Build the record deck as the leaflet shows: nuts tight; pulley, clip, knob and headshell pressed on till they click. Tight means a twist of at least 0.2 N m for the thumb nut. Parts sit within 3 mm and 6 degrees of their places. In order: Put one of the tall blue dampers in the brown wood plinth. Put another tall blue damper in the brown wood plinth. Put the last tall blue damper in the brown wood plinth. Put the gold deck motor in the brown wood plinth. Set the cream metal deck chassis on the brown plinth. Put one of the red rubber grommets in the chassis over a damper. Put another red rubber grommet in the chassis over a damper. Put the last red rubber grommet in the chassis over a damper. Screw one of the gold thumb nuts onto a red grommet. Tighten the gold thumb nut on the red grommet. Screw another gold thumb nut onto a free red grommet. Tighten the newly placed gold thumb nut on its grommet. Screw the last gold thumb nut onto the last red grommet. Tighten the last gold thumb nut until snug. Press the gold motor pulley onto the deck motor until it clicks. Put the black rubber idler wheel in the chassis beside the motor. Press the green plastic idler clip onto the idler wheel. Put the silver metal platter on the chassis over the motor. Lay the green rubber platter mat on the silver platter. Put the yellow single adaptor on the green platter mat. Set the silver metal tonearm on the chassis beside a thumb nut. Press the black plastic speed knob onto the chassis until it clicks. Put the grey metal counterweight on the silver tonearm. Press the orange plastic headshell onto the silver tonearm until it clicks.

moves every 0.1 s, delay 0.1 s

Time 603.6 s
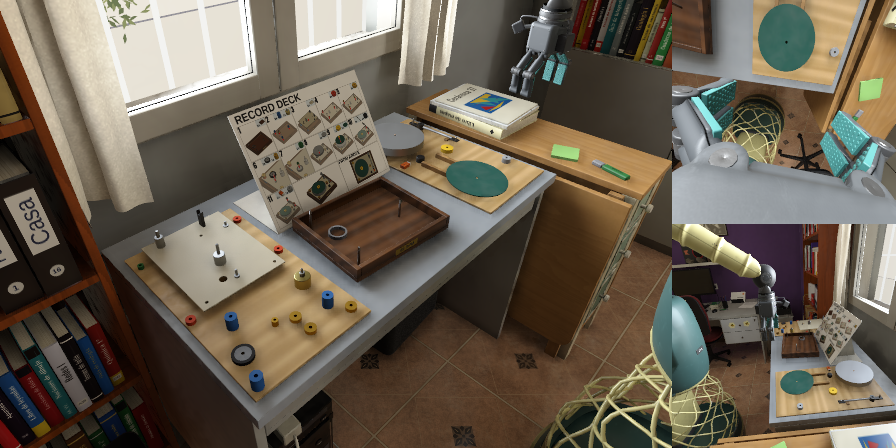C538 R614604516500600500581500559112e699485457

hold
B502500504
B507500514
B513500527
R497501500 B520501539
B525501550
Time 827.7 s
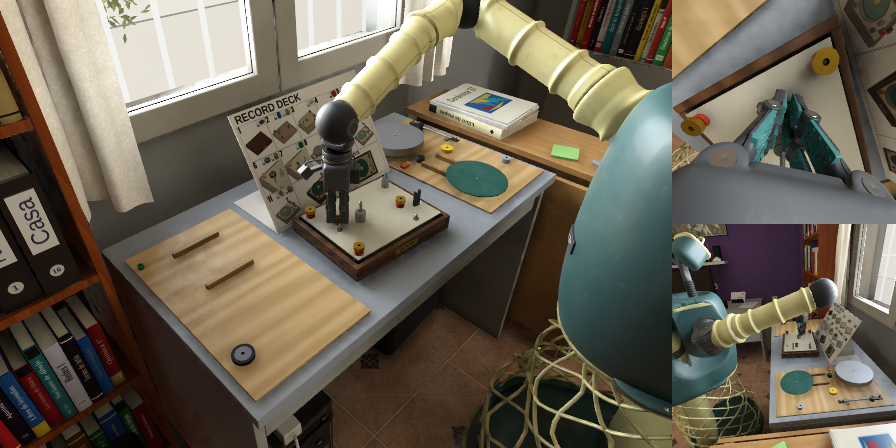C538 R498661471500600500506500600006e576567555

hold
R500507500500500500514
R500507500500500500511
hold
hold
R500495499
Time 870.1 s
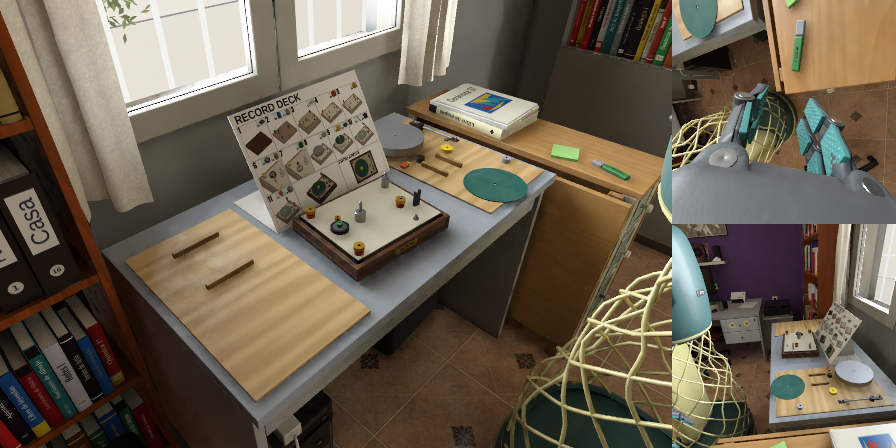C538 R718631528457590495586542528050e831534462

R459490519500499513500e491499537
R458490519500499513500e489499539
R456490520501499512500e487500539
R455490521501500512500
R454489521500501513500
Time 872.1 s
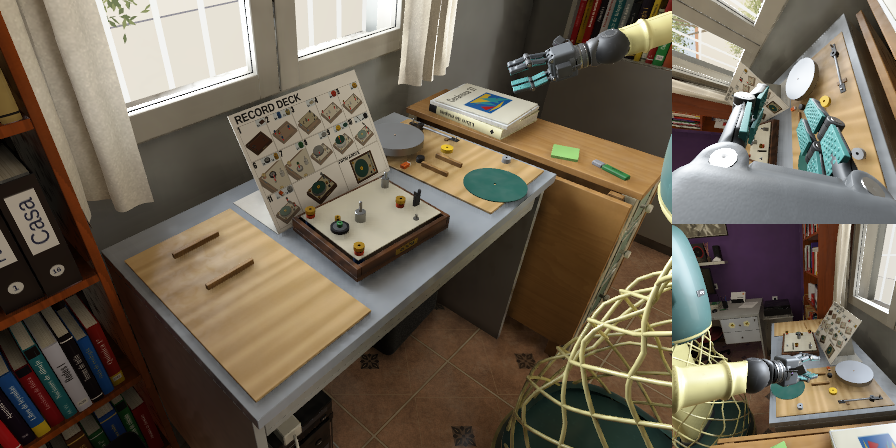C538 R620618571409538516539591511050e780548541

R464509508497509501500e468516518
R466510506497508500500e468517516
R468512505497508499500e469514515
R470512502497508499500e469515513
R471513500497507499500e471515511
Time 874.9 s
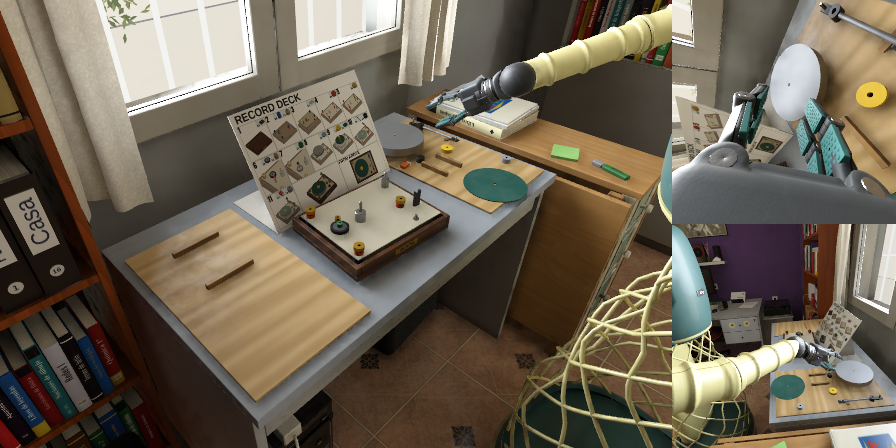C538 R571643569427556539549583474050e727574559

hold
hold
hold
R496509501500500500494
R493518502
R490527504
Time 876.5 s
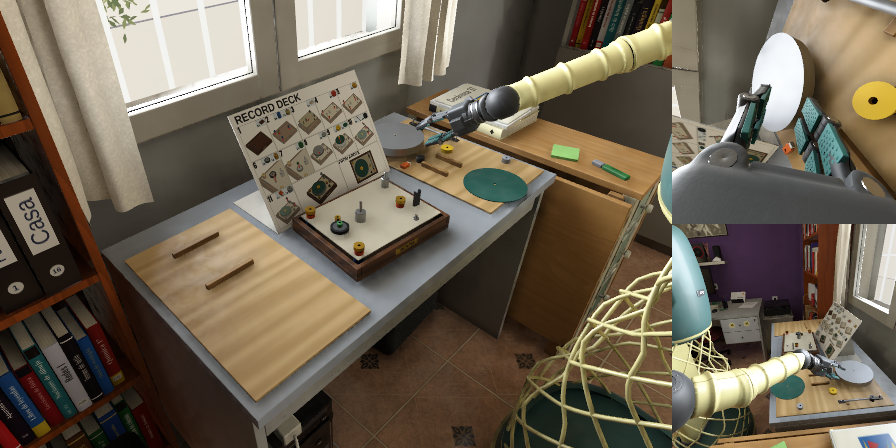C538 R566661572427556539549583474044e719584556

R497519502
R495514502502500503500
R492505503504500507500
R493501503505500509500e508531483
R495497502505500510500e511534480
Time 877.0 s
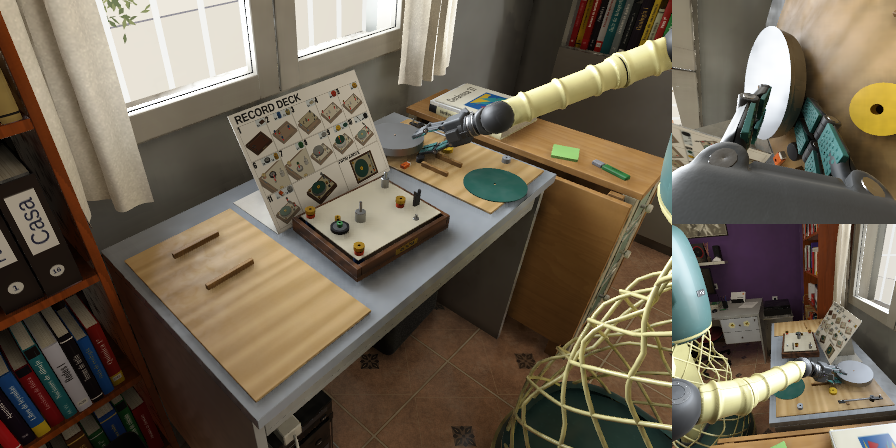C538 R563668573423549541544587477044e718592552

R495495502506500511500e511535477
R494493503507500512500e509536475
R492494504506500511500
R491495505505500510500
R490496506504501508500
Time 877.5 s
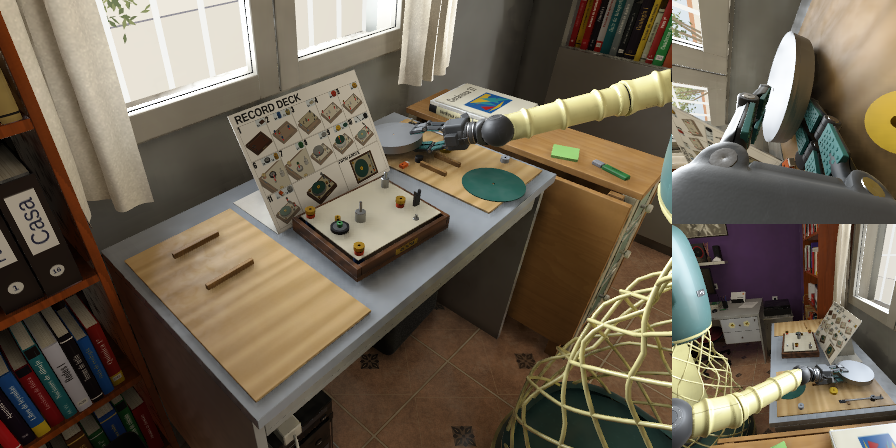C538 R560666575416530545526595486044e722610541

R491497504503501505500
R494498502
hold
R499500500500500501460
R500500500500500500460
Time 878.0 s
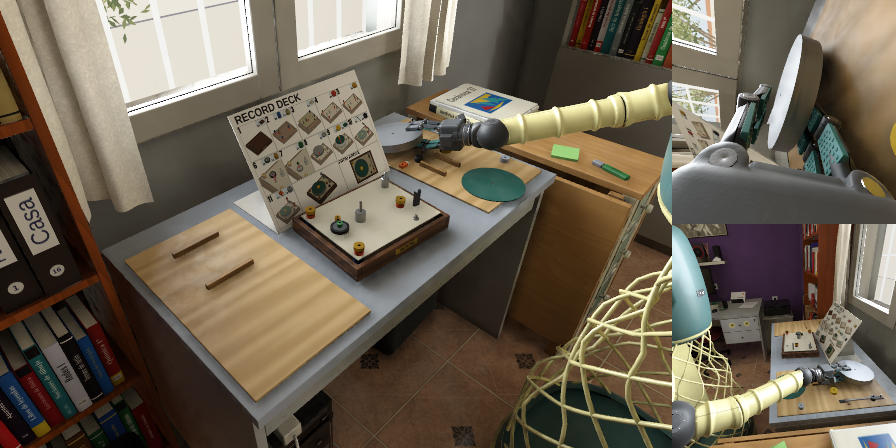C538 R557665577414523546520597489043e721618535

R500500499500500500460
R500499500500500500472
hold
hold
R499494500501499502500
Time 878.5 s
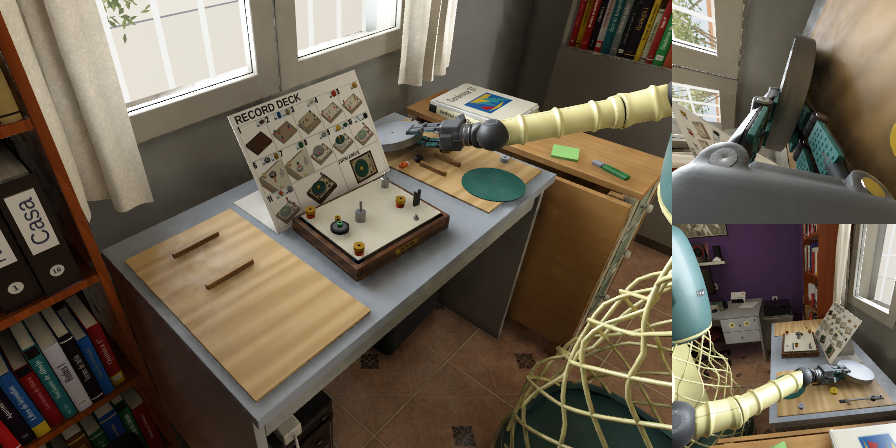C538 R557665577414523546520597489022e721618535

R498485500504499507500
R497476501506500512500
R497475499507501514500
R498475500508501513500
R500477501507501512500e495531464
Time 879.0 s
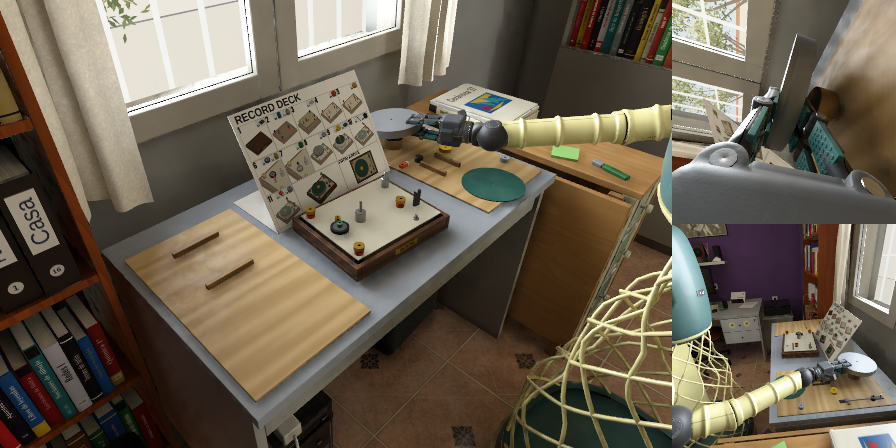C538 R555656577411505546504600497022e721628525

R501477502506501512500e495515482
R501474499506501512500e499495506
R500469497507500512500e501483521
R501471497506500510500
R503478498504500508500
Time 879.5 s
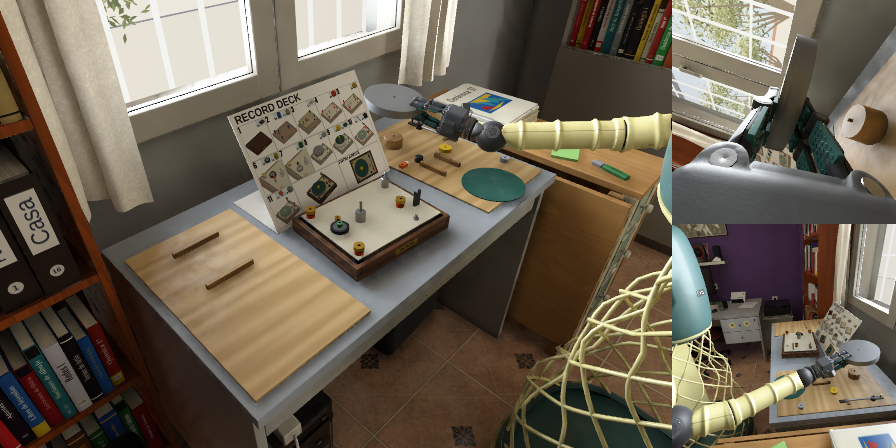C538 R556641577414479546482598510022e721632521

R502487498503499505500
R500494499
hold
hold
hold
Re499495505
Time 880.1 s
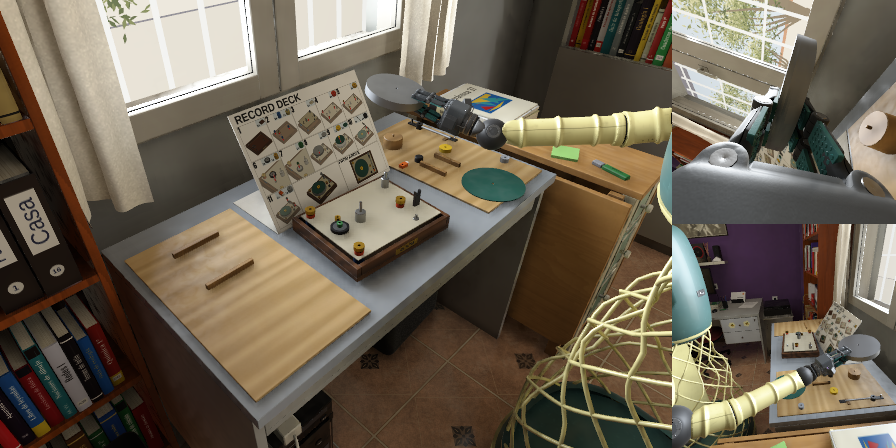C538 R557638577414475545478597511022e721630523

Re499487515
Re499480521
Re498478522
R499497500501500501500e497477522
Re496478521
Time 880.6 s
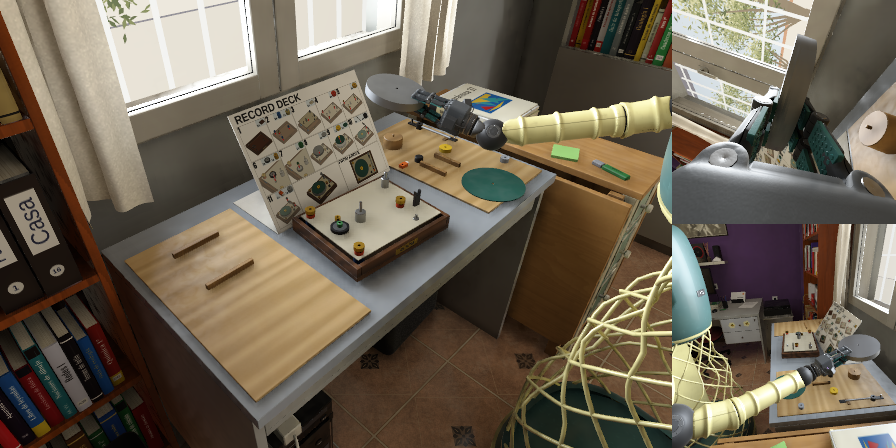C538 R557638577414475545478597511022e721623530

Re495477520
Re494477519
Re493477519
Re492478518
Re492478517
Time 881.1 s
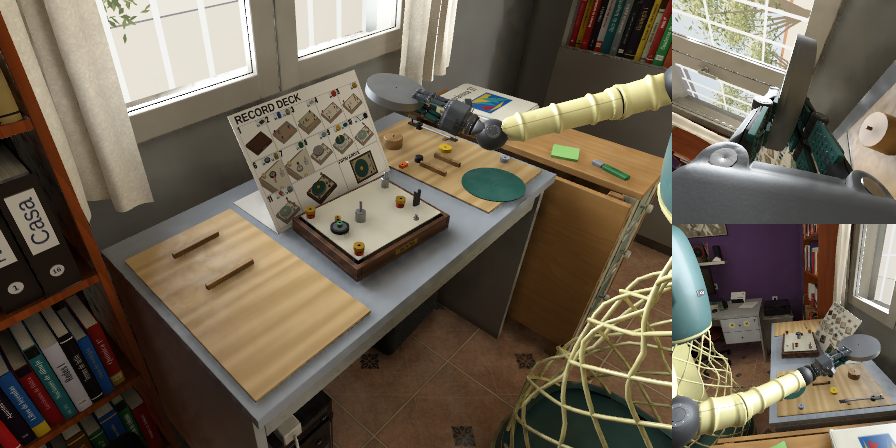C538 R557637577415475546478597512022e718608543

Re491477516
Re489477515
Re488477514
R500499499e488478514
Re491484510
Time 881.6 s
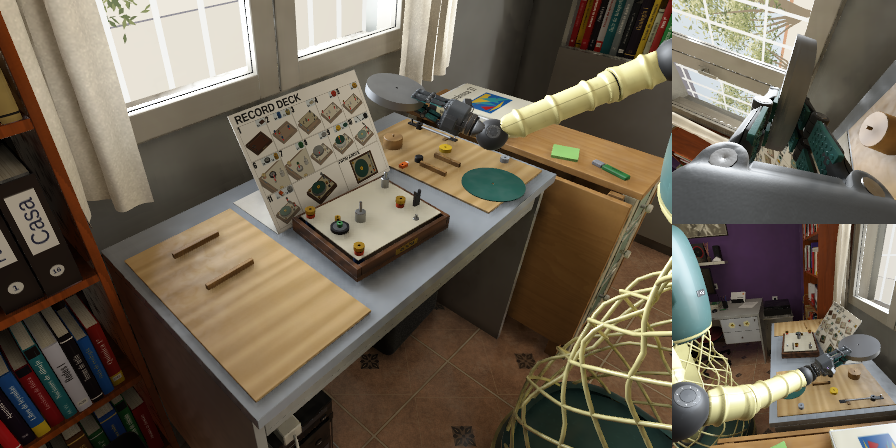C538 R557637577415475546478597512022e712595551

hold
R499498500
hold
hold
hold
R506499490500500501500
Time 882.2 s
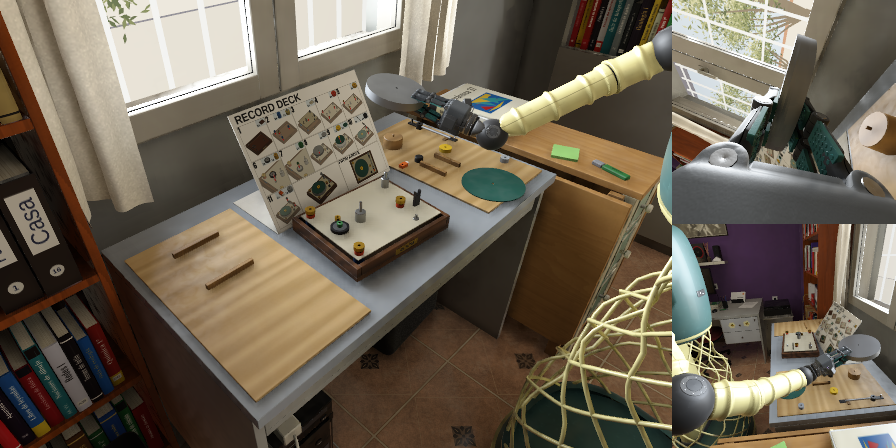C538 R557637577414475545478597512022e711593552

R512501479500500500500
R517503466499501499500
R518502455499501498500e519506494
R514502449499500497500e515509493
R507500447499500498500e506510494
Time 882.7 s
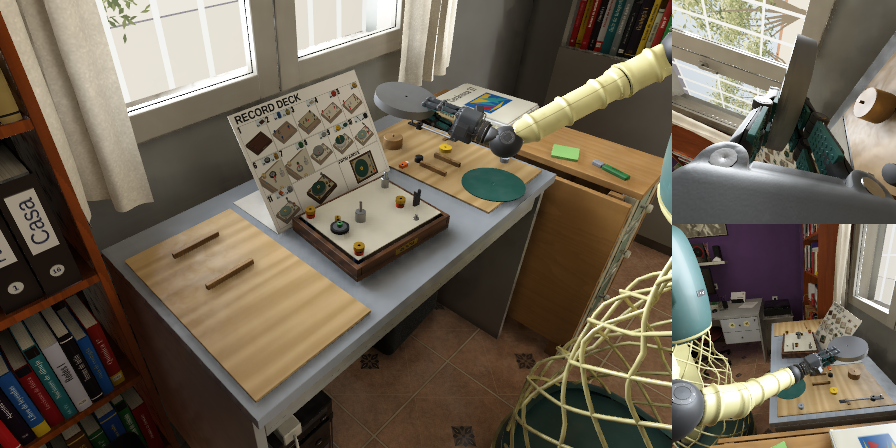C538 R564639563414479547482598510022e718595551

R498502447499500498500e496514493
R491503447499500498500e488516492
R486503446499500498500e481518491
R483502448499500497500e477519491
R478502450498500497500e472520490
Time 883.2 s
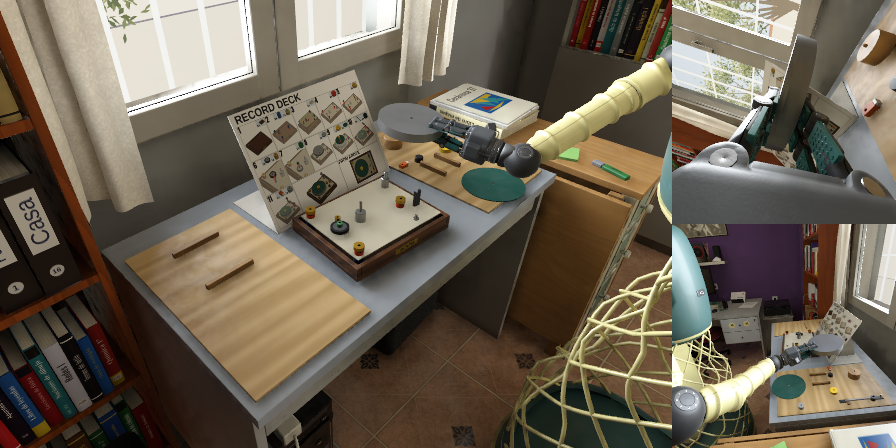C538 R563641534414487549489599506022e715602547

R474503450498500498500e466522487
R473503452499500498500e464521486
R474503453499500498500e464520484
R473504454499500498500e463519482
R472504455499500497500e462519480
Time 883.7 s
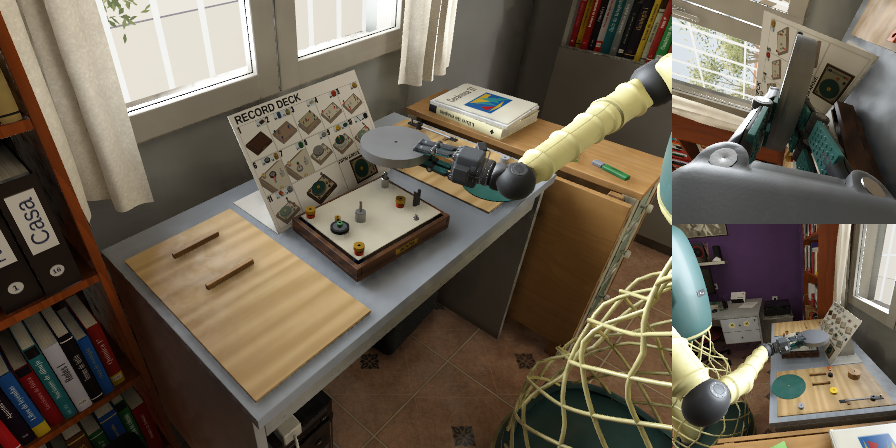C538 R548643505414496550496600502022e693616538

R471504455498500497500e461519478
R471504453498500498500e461519476
R474503452499500498500e462518474
R477503453499500497500e465516473
R480504455498500498500e469515472
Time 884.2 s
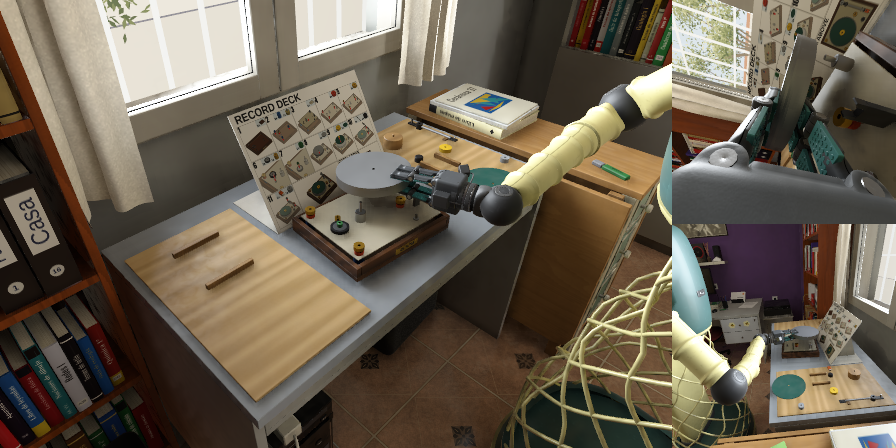C538 R533646482414503551503600498022e675624527

R484505460498500498500e474513474
R490508474
R497510489
R500507497
R500502500
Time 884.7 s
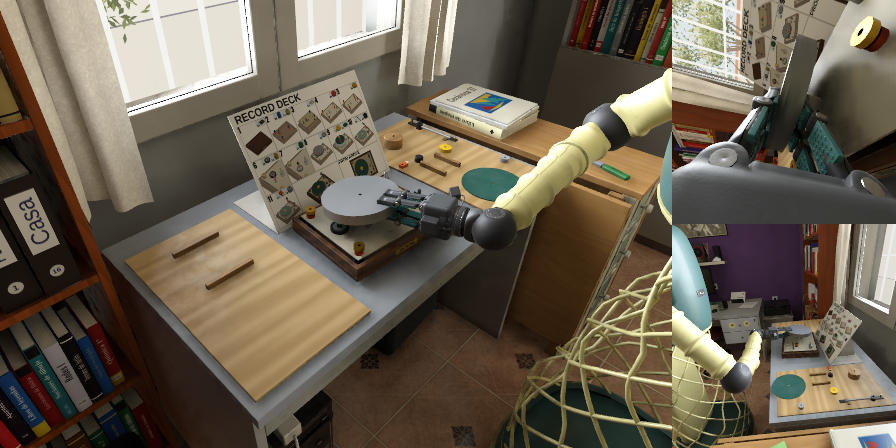C538 R526651464415509551507600495022e664630515

hold
hold
hold
hold
hold
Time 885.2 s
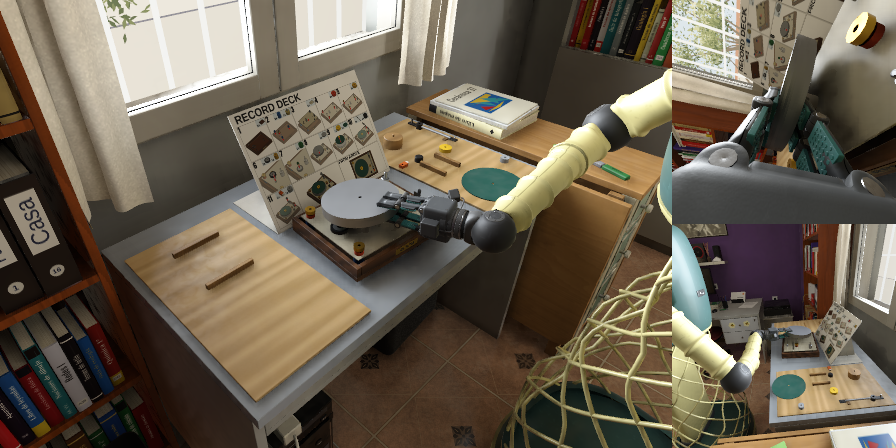C538 R526651464414509551507600495022e664630515

R501502500
R501505500
R501505500
R501504500
R501504500
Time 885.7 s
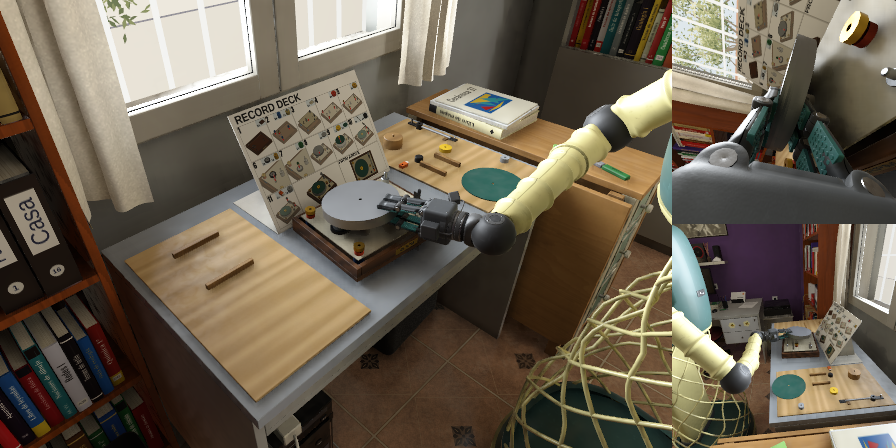C538 R526654465414508551507600495022e664631515

R501504500
R500503500
R500504500
hold
hold
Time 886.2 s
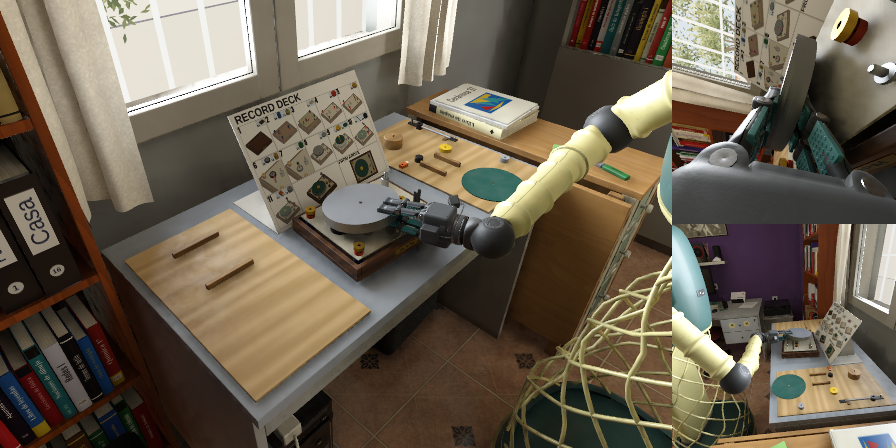C538 R527656465414508551507600495022e664631514

hold
R500501499
R500503499
R500504500
R500504500500500499514
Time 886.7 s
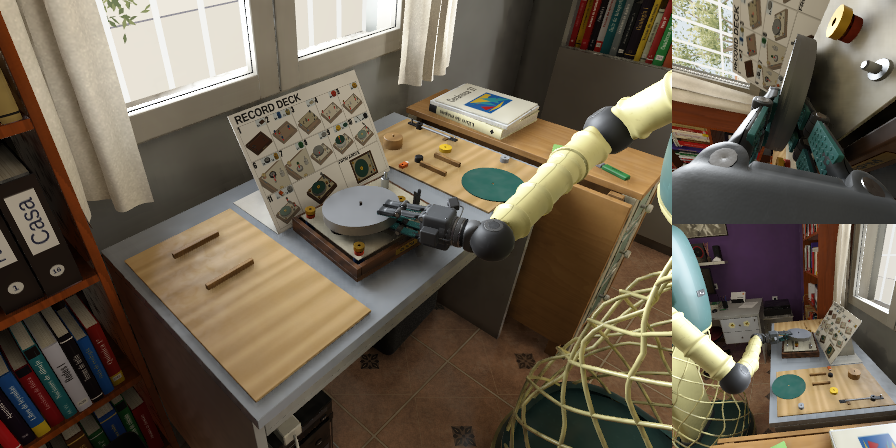C538 R526657465414509551507600495022e664631514

R499500500498500496500e502501500
R499497500496500492516
R501496500494500491500
R502496499494500490500
R503499498494500490500
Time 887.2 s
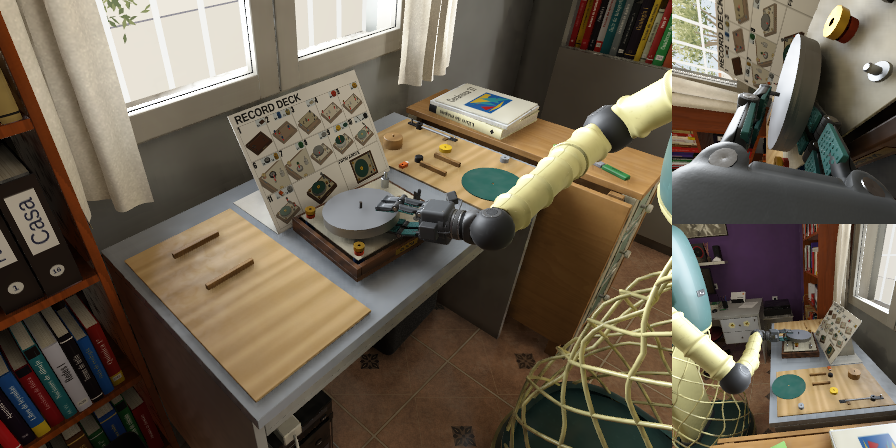C538 R527657465417524550521597488044e664630515

R504501497494500490500
R506501496494500490500
R507499495494500491500
R505499497495500491500e499499500
R501500499495500492500
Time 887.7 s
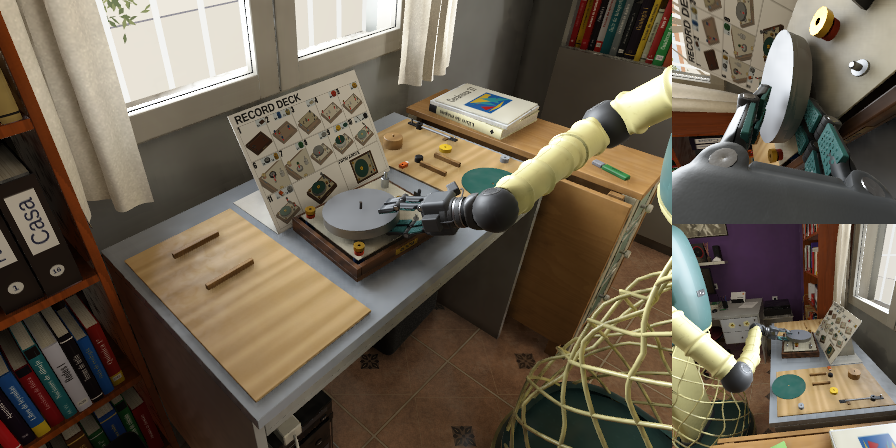C538 R529657463423544546538590478044e663629517

R503501498496500494500
R507500496498500496500
R510498494499500497500
R510498494
R505499497
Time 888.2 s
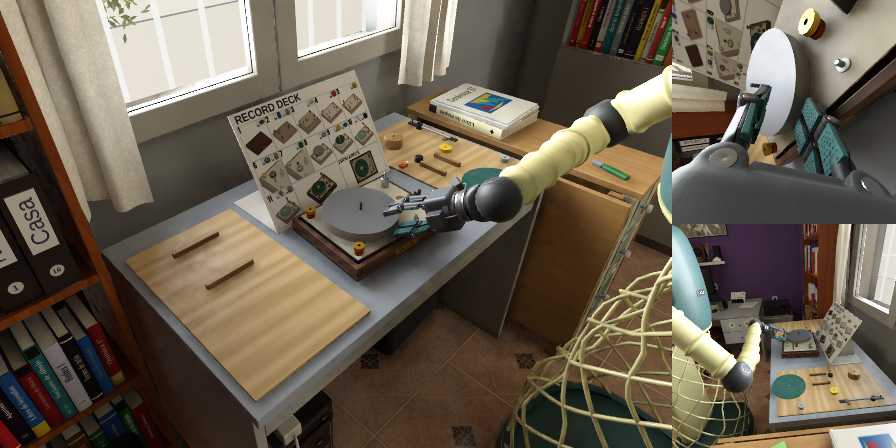C538 R533657461426552544544586474043e663628517

hold
hold
hold
R504493505499498499500
R508487512498495497506
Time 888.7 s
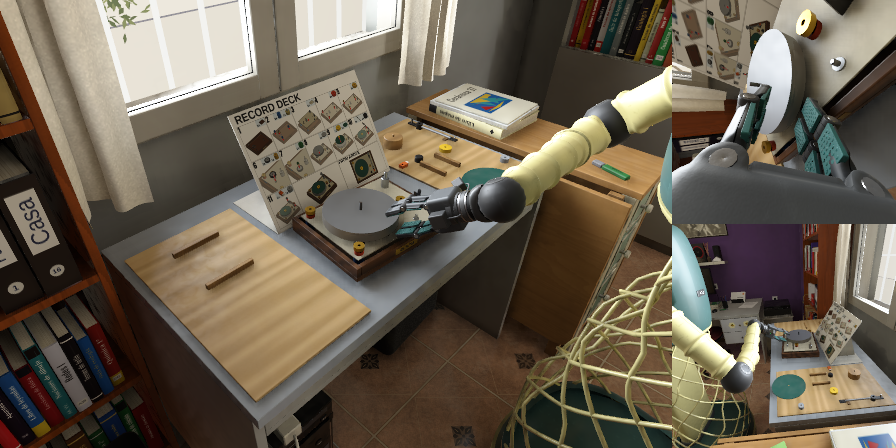C538 R534657461426552543545585474043e664628517

R514485523496490493500e521477533
R518484532495487490500e528466544
R520484535495485489500e529457547
R520485535496485489500e528453545
R520491534497485488500e527451542
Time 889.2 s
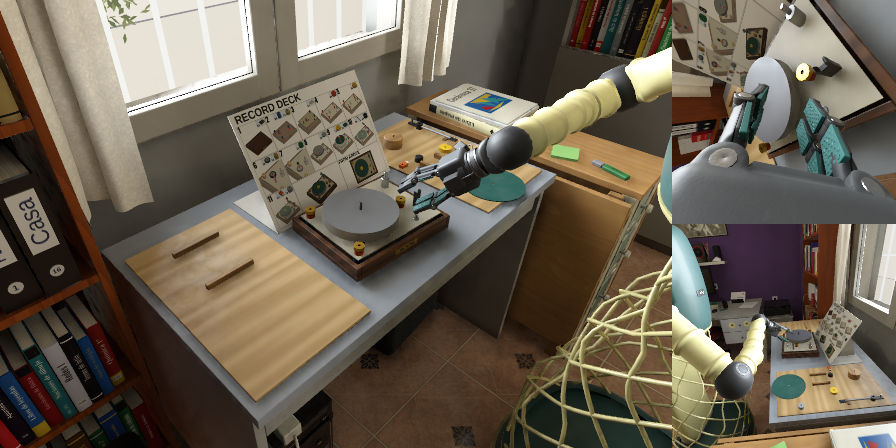C538 R542648476428565524562576480049e675614536

R521497534497484488500e525451536
R521503533497484488500e524453531
R521506534498485488500e520454526
R520508534499485487500e515454523
R520509534499485487500e511456519
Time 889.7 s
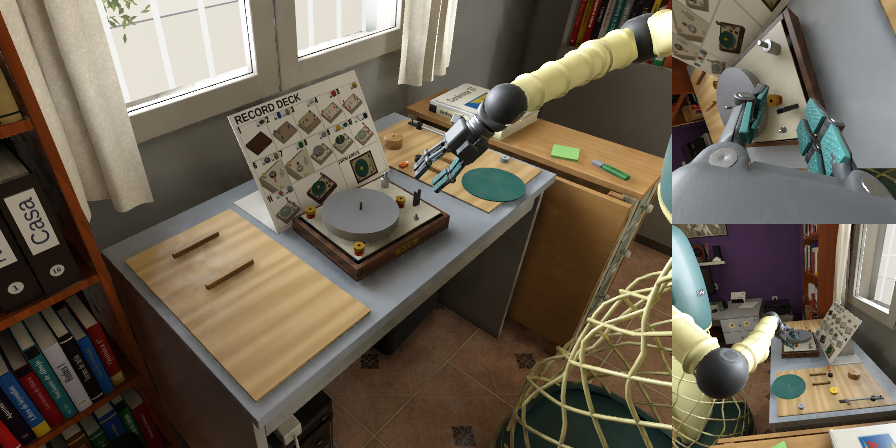C538 R555649496443582501582557501049e690584556

R520509534500485488500e509459516
R521509535501485488500e507463513
R521509535502485488500e504468510
R520509536503485487500e502472508
R520509537503485487500e500476506
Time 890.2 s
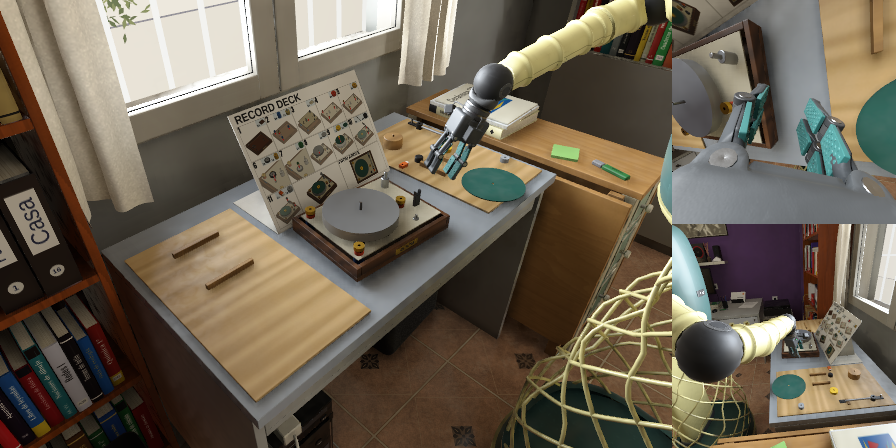C538 R565654513461592490588540524049e694568562

R520509537504485488500e499478505
R521509536505485489500e498484503
R522509535505485489500e499485503
R522509535506485489500e497488502
R521508535507485489500
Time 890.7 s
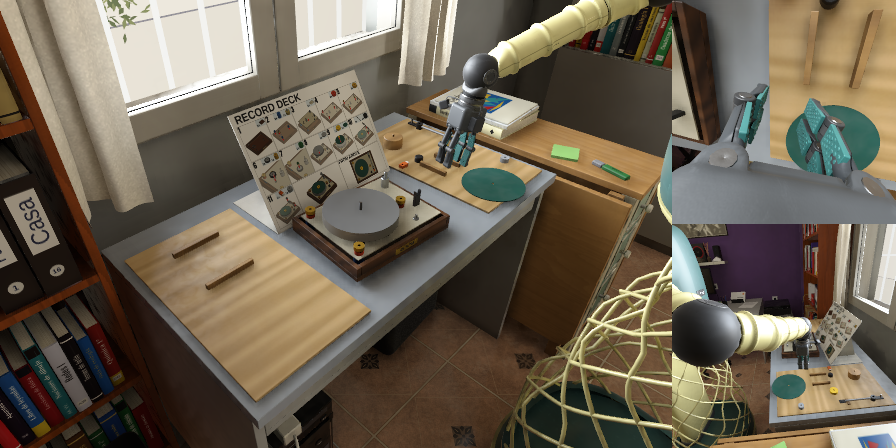C538 R577659532484598490584519551049e694558565

R521510533507486490500
R518511531507487491500
R512514520505491494500
R505514509503497497500
R501510503502499499500
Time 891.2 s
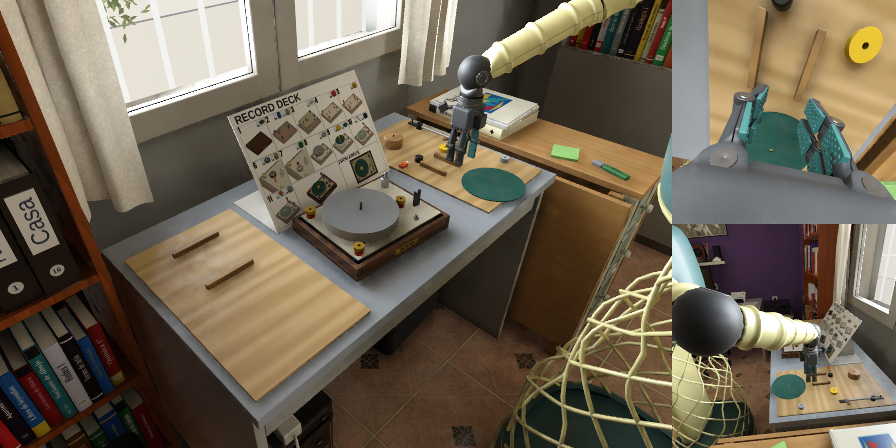C538 R586666547500600499572501569049e692554565

R500504501
hold
hold
hold
R499505499
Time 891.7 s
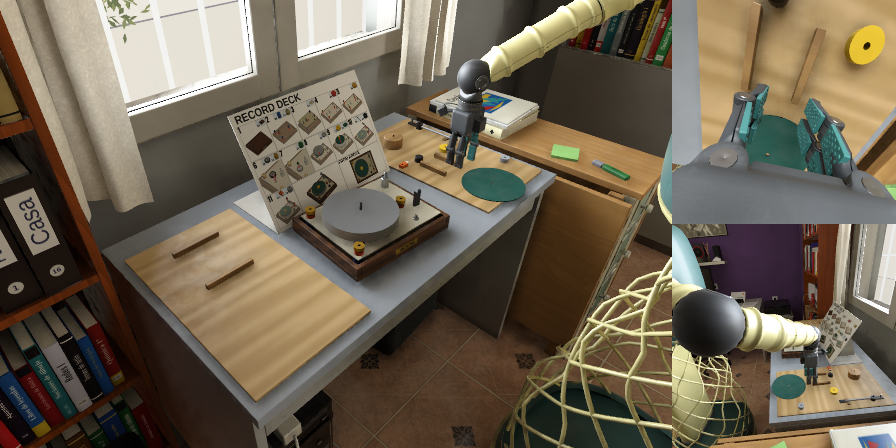C538 R586667547500600500572500570049e691554565

R499510499e498510498
R500513500
R501512501
R504509497
R507505493
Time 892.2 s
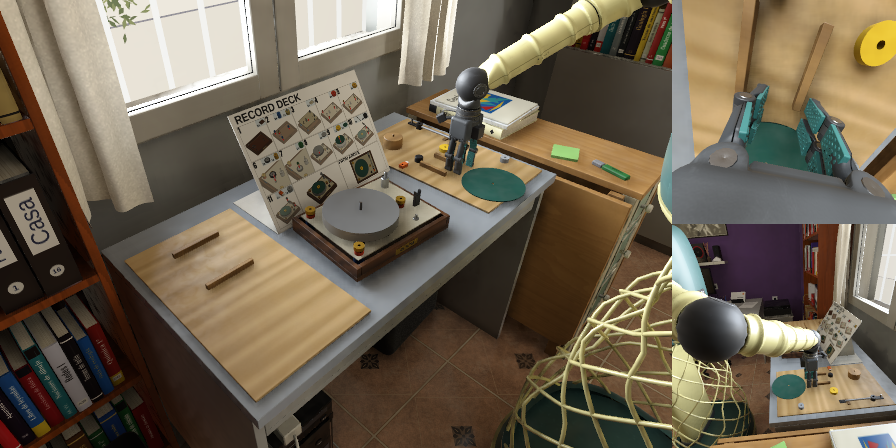C538 R586673547500600500572500570049e691558564

R509502491
R511501490
R511501489
R510501489
R509502489
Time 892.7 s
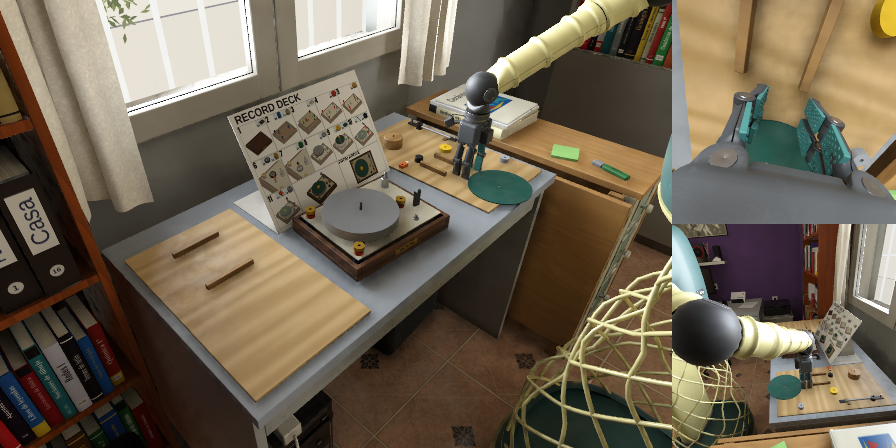C538 R592673542500600500572500570049e694557565

R508501491
R503498496
R498493502
R495484504e501495501
R495475504
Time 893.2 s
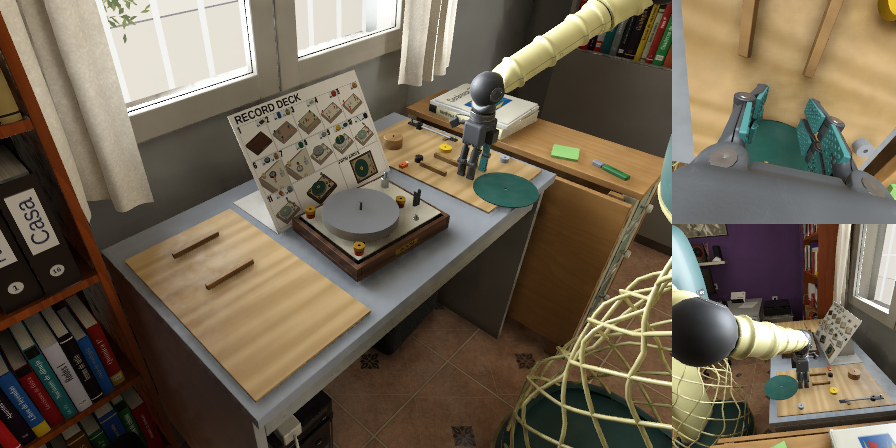C538 R593670541500600500572500570049e696556565

R496470504
R496470504
R497478503
R498486502
R500493501
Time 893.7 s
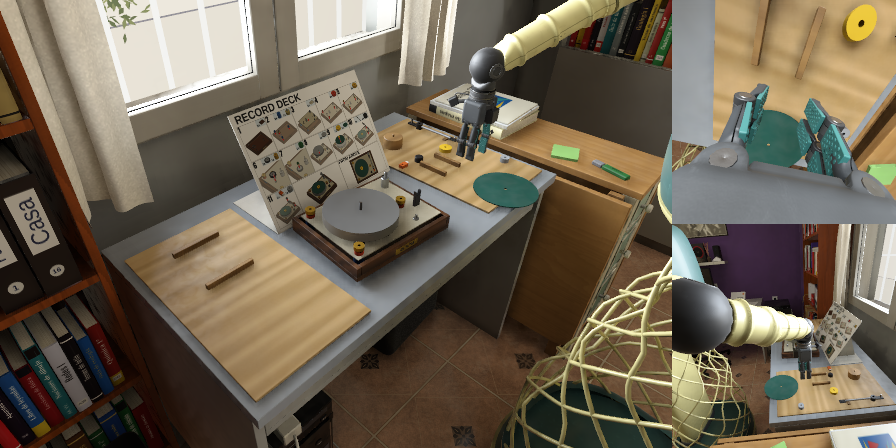C538 R591658542500600500572500570049e697549566

R500497500
hold
hold
R505501495497505503472e515506500
R511502490494510506500e528512499
R514502488493512509500
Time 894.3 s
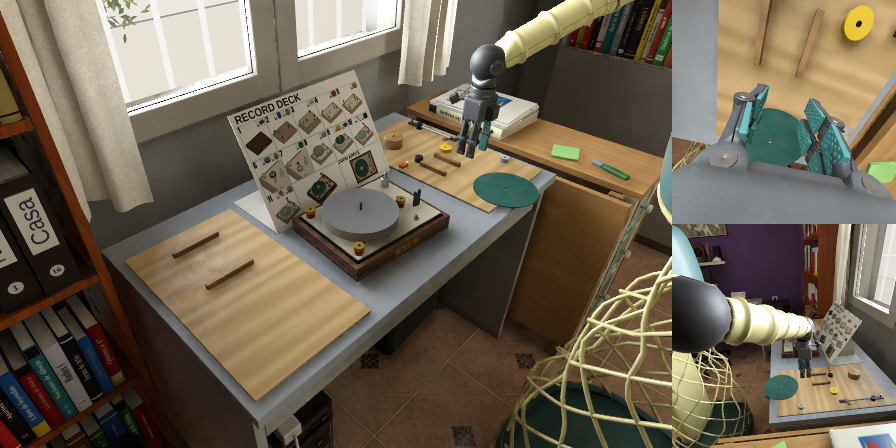C538 R592657542498600498574503568047e700549566

R514502487493512510500
R514503487493513510500
R515504486493513511500
R516504486494513512500
R515503487494513512500
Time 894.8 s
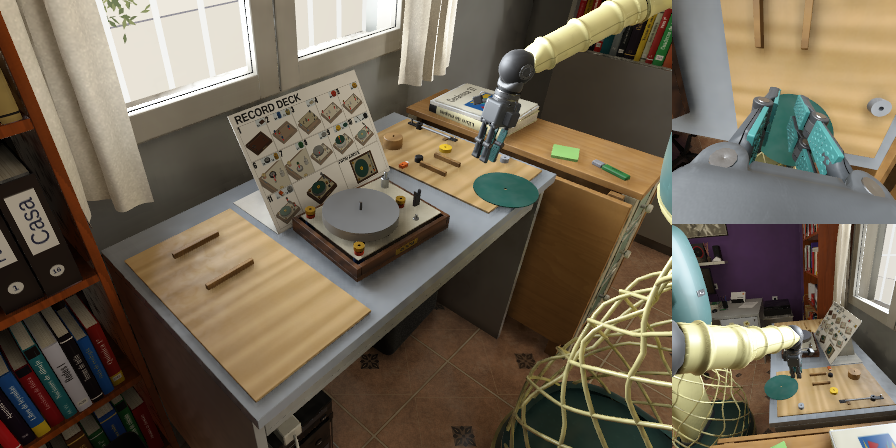C538 R599658535478597488585525547021e720555564

R514503487495513512500
R514504486495513512500e541517486
R515504486496513512500
R515504486497513513500
R515503486498513513500
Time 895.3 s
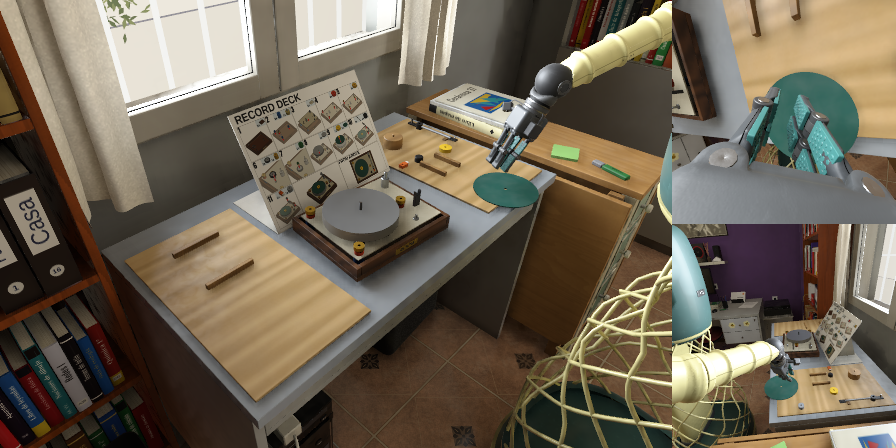C538 R609660527452587489585549519021e746564556

R515503487498513513500
R515504487499513513500e535519478
R515504487500514513500e532515480
R514503487500513513500e528515480
R514503487501512512500e527518478
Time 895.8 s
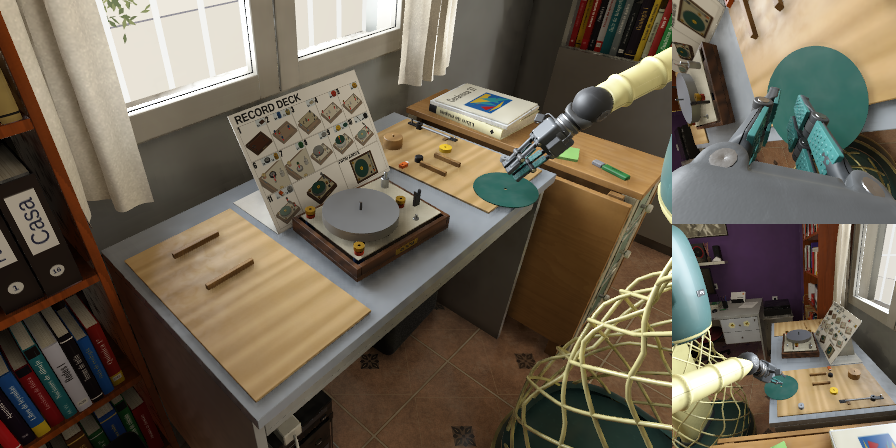C538 R617662520431573502573569498021e764573545

R515503488502513512500e525519477
R515503488502513512500e522518478
R515504489503513512500e518518480
R515504489504514513500e513518482
R514504488504514513500e511520482
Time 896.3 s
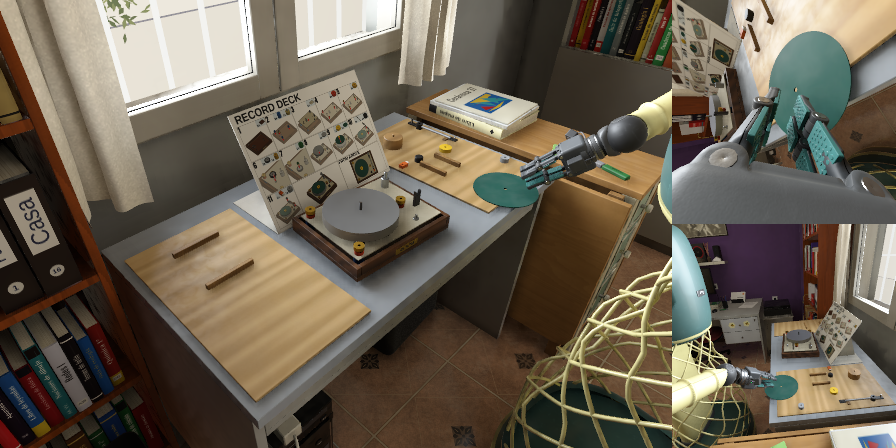C538 R624663514421558520556582486021e774580536

R514504487505513512500
R515507487506513512500
R516509487506514512500
R514511488506512510500
R510511491505510508500
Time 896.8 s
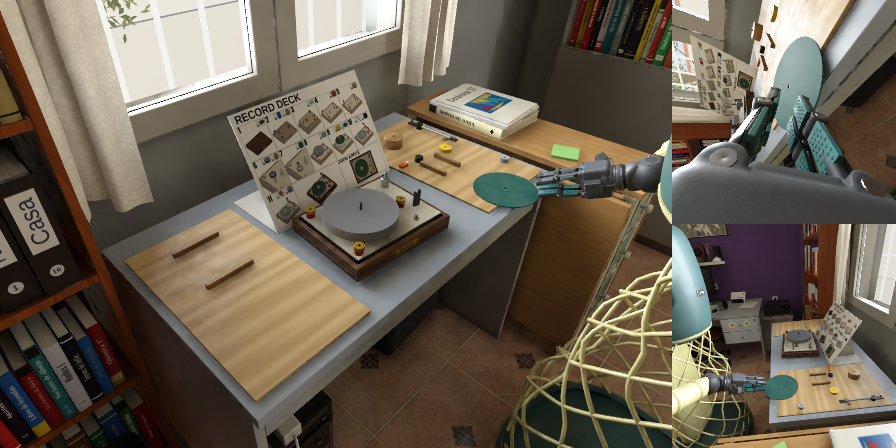C538 R633666507418536544532593482021e779592526

R506508495503507505500
hold
hold
hold
hold
R497508501
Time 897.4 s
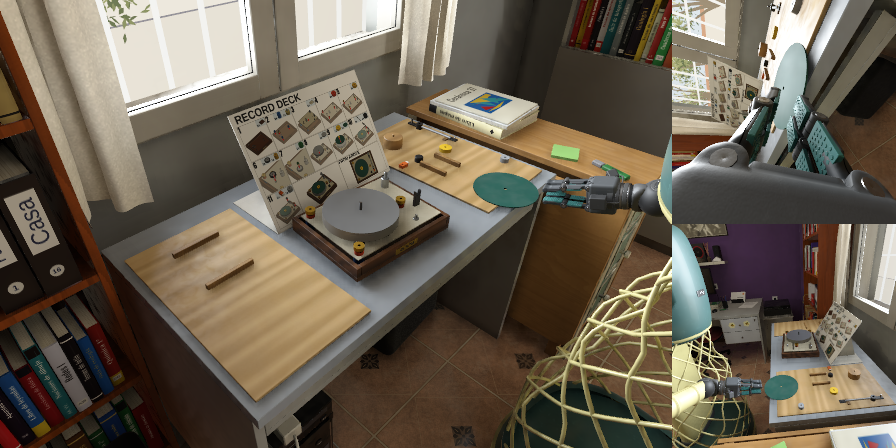C538 R636670504420528554523596484021e778599521

R495516502501500500500e495511496
R493515503
R492510504
R491504505
R491501505
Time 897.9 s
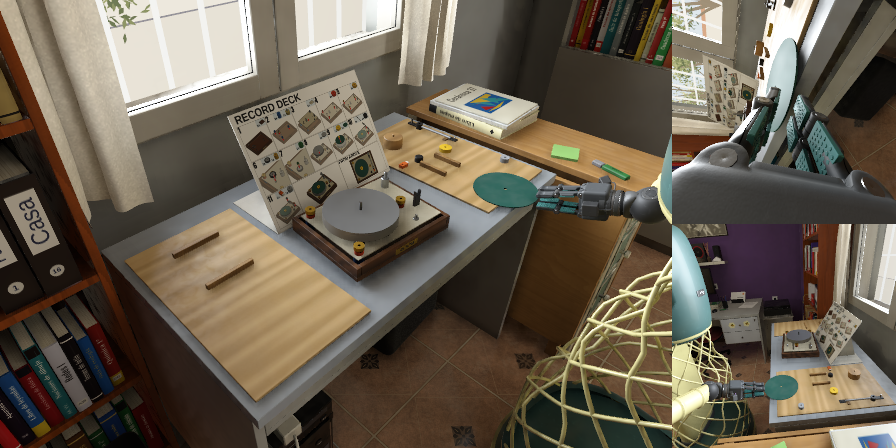C538 R633676506420527554522596485021e774604521

R491500506
R492500506
hold
R499500500
R500500500500500500478
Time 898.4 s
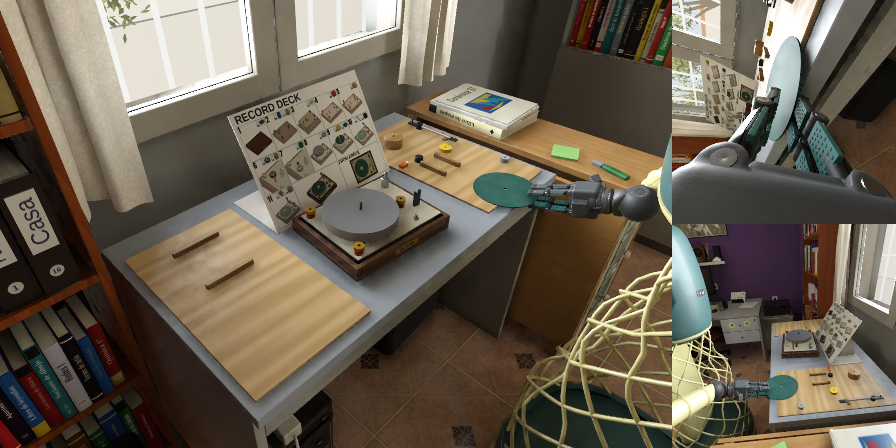C538 R629676509420527554523596485021e772604522

hold
hold
hold
R500499499
R499493499
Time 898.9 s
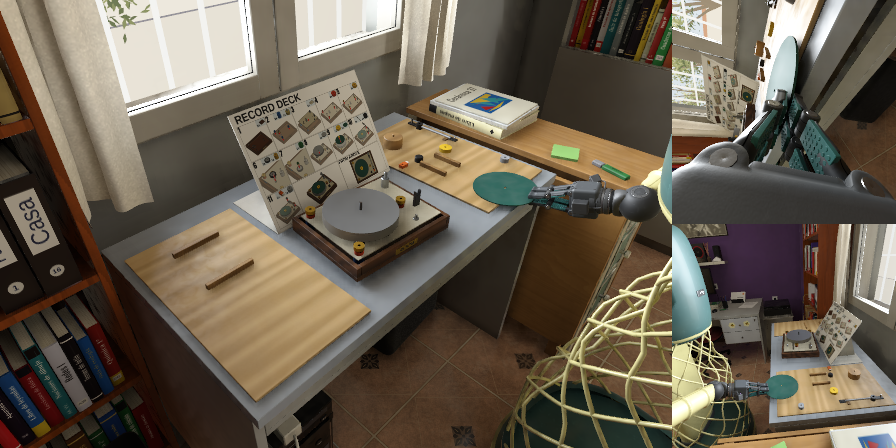C538 R629676509420526554522597485005e772605522

R499485500500500500500
R499479501501499501500e506492501
R499476501502499503500
R500474500503500505500
R500473500505500508500
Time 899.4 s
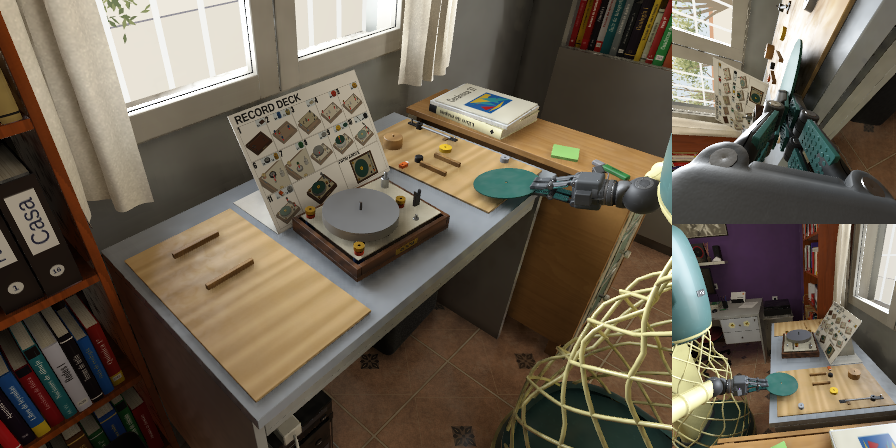C538 R629667509419523554519597487003e774602523

R501478499505500507500
R501484499504500505500
R501491499502500503500
R500497499
hold
